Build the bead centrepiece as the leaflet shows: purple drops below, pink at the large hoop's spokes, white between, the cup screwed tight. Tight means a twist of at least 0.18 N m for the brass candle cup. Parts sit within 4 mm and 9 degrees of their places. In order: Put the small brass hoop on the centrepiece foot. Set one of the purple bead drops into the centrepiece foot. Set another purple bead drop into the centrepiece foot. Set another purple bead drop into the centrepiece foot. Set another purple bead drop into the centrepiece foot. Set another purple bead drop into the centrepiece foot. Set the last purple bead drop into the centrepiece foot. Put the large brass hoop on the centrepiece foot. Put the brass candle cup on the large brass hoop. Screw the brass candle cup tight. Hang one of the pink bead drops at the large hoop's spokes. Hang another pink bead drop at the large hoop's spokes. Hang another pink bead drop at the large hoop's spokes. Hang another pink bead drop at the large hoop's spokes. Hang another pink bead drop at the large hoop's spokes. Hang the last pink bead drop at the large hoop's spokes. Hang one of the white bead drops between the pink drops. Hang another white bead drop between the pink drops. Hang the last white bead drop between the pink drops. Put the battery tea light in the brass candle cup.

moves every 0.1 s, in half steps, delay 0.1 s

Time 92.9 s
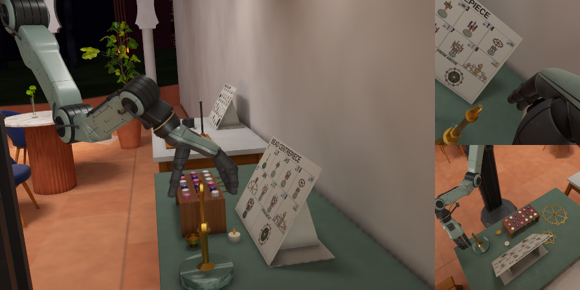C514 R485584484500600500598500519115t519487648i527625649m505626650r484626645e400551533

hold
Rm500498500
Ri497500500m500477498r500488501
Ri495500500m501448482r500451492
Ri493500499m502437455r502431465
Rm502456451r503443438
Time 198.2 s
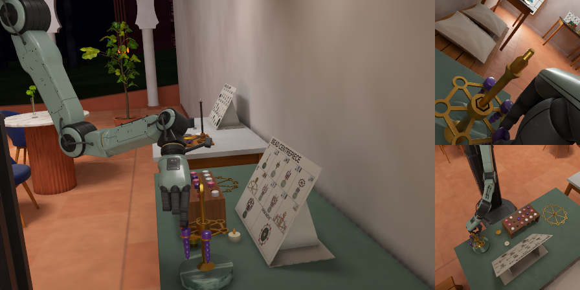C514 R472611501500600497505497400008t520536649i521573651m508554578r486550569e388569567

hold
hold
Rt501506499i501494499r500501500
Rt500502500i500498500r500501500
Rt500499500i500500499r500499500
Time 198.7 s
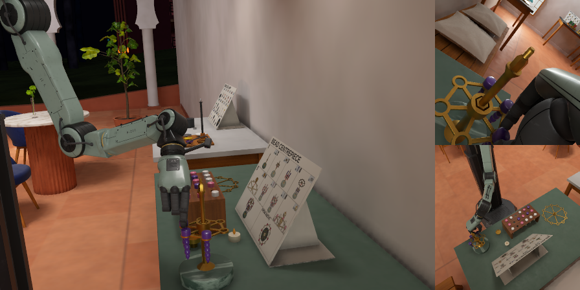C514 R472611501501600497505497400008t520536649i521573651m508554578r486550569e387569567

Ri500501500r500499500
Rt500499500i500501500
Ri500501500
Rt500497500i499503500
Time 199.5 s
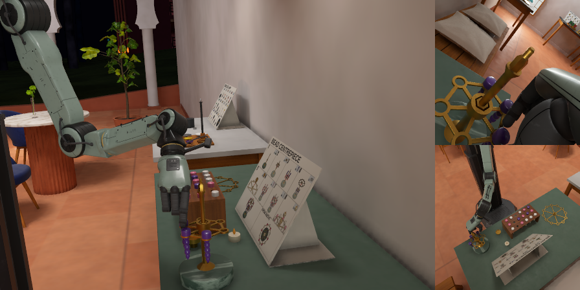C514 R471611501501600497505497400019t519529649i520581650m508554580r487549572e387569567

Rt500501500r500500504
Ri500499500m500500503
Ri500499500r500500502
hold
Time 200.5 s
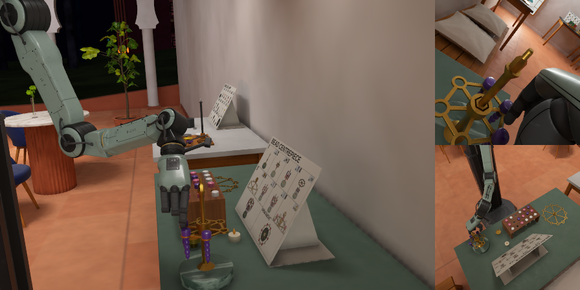C514 R471610501501600497505497400021t519528649i520584650m508553589r487549580e388569567

R500446498t500499500i499501500
R500430500
R500418500
R500414500
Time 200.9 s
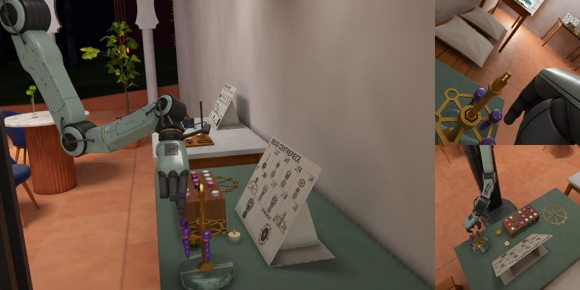C514 R471599501501600497505497400022t519528649i520585650m508552590r487549580e390568566

R499416506500498502500
R502426524501492504500
R505442544501486506500
R508464566499482506500
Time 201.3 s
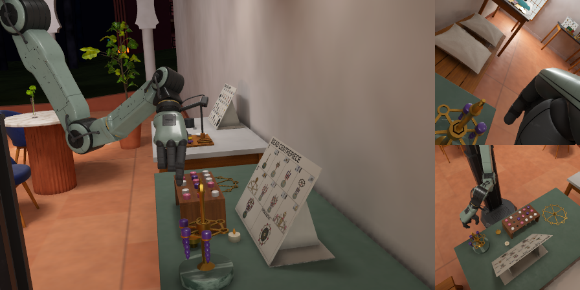C514 R471581503500600497508497400022t519527649i520585650m508553590r487549580e395566565

R508486580499480508500
R507498586499478508500
R507500586499478508500
R505502586499478508500
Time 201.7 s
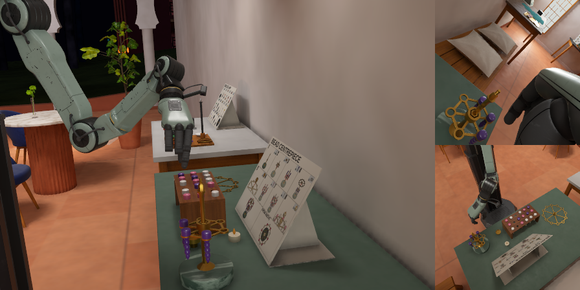C514 R473576520496600495523496403022t519527649i520585650m508553590r487549580e395567571

R505500586499476508500
R505502584497474509500
R507506582497474509500
R506514578498474511500
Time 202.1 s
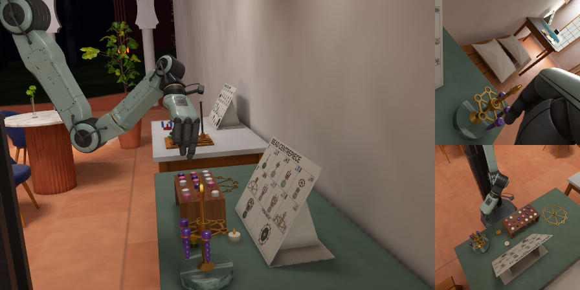C514 R474576539491599492541496409022t519527649i520585650m508553590r487549580e392568578

R506520574498472511500
R505528570497472509500
R503534570495472507500
R503542570495472507500
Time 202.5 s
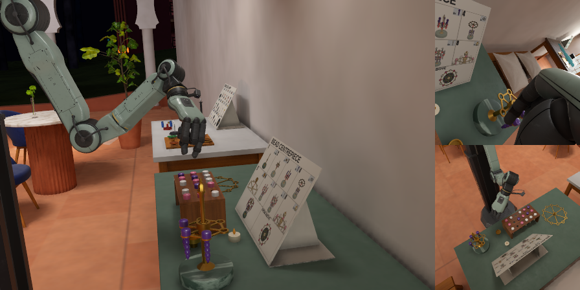C514 R475580555486598486559497420022t519527649i520585650m508553590r487549580e389570584

R505548568495472507500
R507548568497474505500
R504552566497478505500
R504554566496484503500
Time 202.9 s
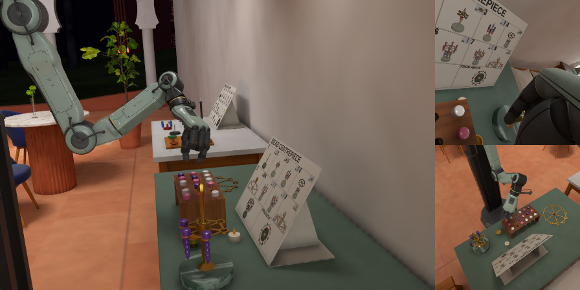C514 R476590571484596478575497434022t519527649i520585650m508553590r487549580e383572587

R504556564498488502500
R503558558500490502500
R506562550500494500500
R503562532
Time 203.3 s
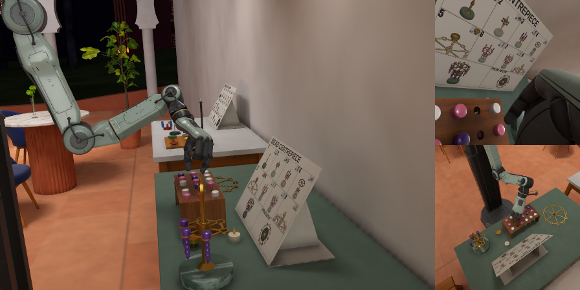C514 R477603585484595474582498443022t519527649i520585650m508553590r487549580e380573590

R501556516
R499540504
R500524500
hold
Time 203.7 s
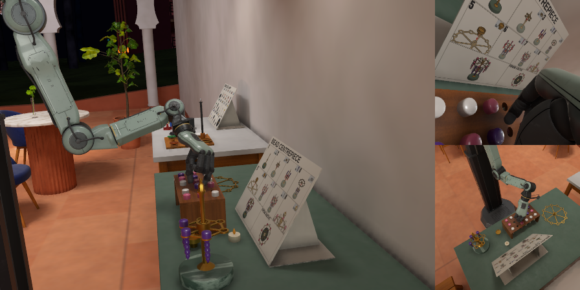C514 R477615590485595473582497443022t519527649i520585650m508553590r487549580e378573591

R500502500
hold
hold
R500502498t500501500i500499500
R498504498t501504499i501496499m500500499r500500499
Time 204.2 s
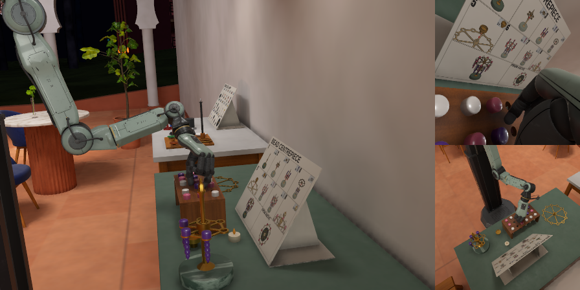C514 R477616590485595474582497443022t519527649i520585650m508553590r487549580e378573591

R498504498t500501500i500499500m501500500r500499500
R500504498t500502500i500499500m501500500
R500504498t500504500i500496500m500500497r500500498
Rt501506499i501495499m499499496r500500496
Rt501506499i501495499m500500496
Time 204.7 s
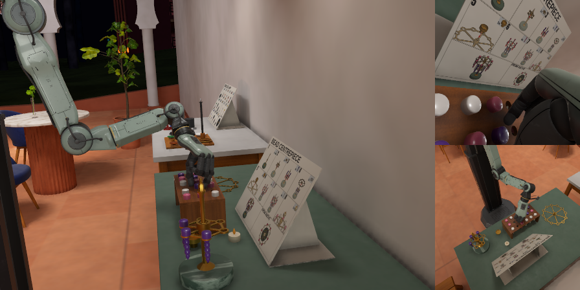C514 R477616590485595474582497443019t519529648i520582650m509552589r487548579e377573591

Rt501506499i500496499m500500496r500500496
Rm500500496r500500497
Rm500500496r500500497
Rt501503500i500499500m500500496r500501497
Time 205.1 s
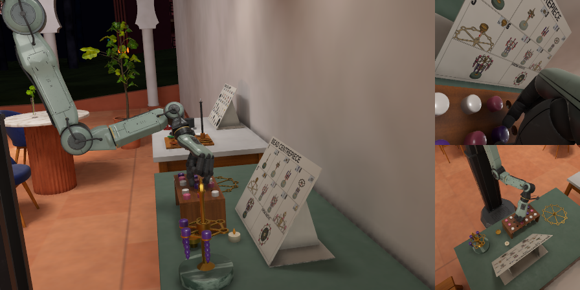C514 R477617589485595474582498443010t519535648i521576649m508552583r487548574e377573591

Ri500499500r500501497
Ri500499500m500501498r500501498
Rt501503500i500498500r500501498
Rm500501499r500502499
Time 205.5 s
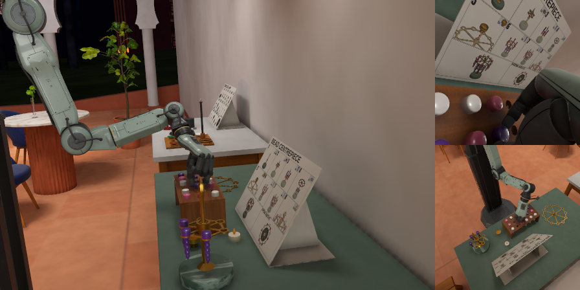C514 R477617589485595474582498443009t519536648i521575649m508553578r486550570e377573591

Rt501504499i500498500
Ri500497500
Rt501504499
hold
Rt501505499i501497499
hold
R500502500
R500494500
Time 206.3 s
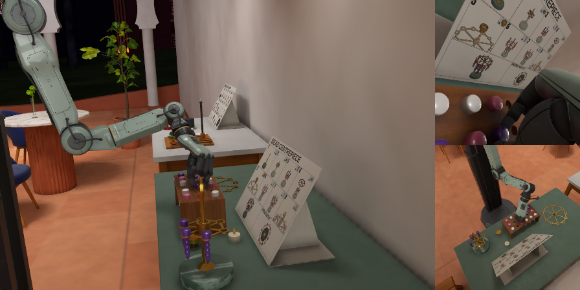C514 R477617589485595474582497443008t519537648i521575649m508554578r486551570e377573591

R498482500
R500462500t501502500i500498500m500500501
R500444500t500501500i499499500m500500502r500499501
R500428500m500499503r500499502
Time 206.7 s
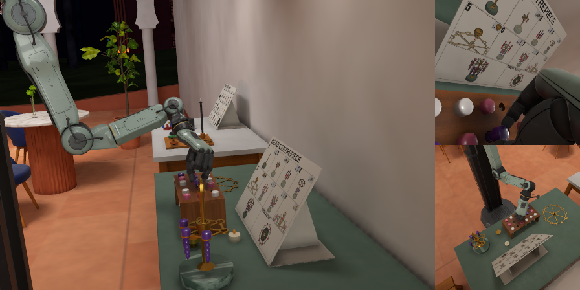C514 R477611589485595474582497443008t520537648i521576650m508553578r486551570e378573591

R501418496i500498499r500499503
R503418483m500500502
R507424468t500502500i500497500
R510434450500504502500t500503500i500496500
